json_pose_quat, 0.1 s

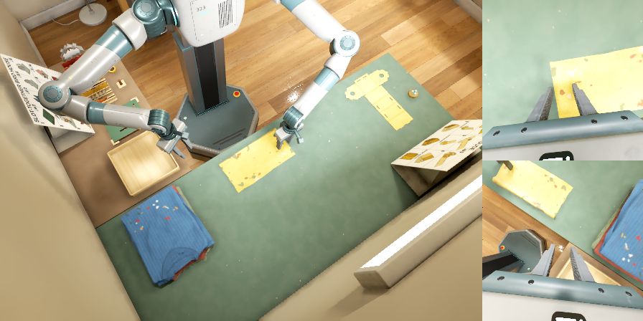R 462 -334 181, 13 18 -97, 51 -86 -9, 39. L 579 104 19, 0 -3 -100, 10 -99 3, 49. Base. Camera 1029 -388 1452, -31 18 -94, 48 88 1
{"right": {"position": [0.462, -0.334, 0.181], "rotation": [0.070, -0.960, -0.257, -0.089], "gripper": 0.039}, "left": {"position": [0.579, 0.104, 0.019], "rotation": [0.017, 0.999, 0.052, 0.001], "gripper": 0.049}, "base": [0.000, 0.000, 0.000]}

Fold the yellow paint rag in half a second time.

{"left": {"position": [0.580, 0.104, 0.012]}}
